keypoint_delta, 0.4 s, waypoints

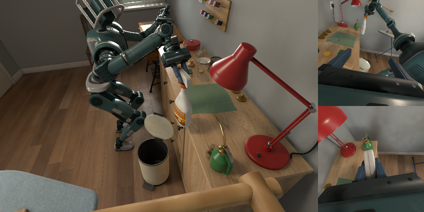R 79 374 582, 31 66 -69, -91 1 -41, 24. L 10 389 1320, -8 23 -97, -99 -11 6, 110. Camera 1461, -4 66 75, 100 6 0

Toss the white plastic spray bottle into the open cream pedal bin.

R425562490515509531565508540 L500500501500500499500500499
